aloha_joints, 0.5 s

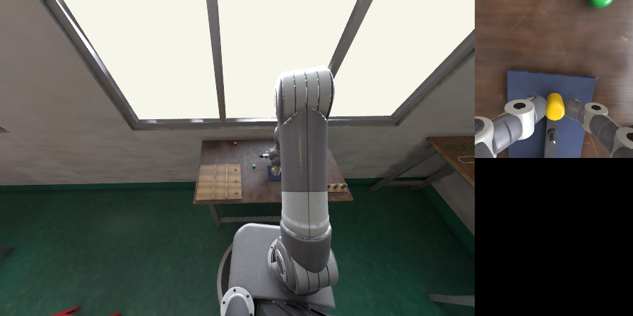R joints -17 37 -19 117 15 34 -35, 533 2 807, 0 0 -100, 99 11 0, 14, tips 0 -19 175, 30 95 176, 0 18 177, -30 95 176. Torso joints 736. Base. Camera 13 164 1596, 59 6 -81, 10 -100 0
[-0.294, 0.643, -0.337, 2.049, 0.266, 0.591, -0.608, 0.09, 0.000, -0.019, 0.175, 0.030, 0.095, 0.176, 0.000, 0.018, 0.177, -0.030, 0.095, 0.176, 0.736, 0.000, 0.000, 0.000]

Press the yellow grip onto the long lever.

[-0.278, 0.674, -0.320, 2.039, 0.283, 0.569, -0.613, 0.00, 0.000, 0.007, 0.163, 0.030, 0.095, 0.176, 0.000, -0.021, 0.155, -0.030, 0.095, 0.176, 0.735, 0.000, 0.000, 0.000]
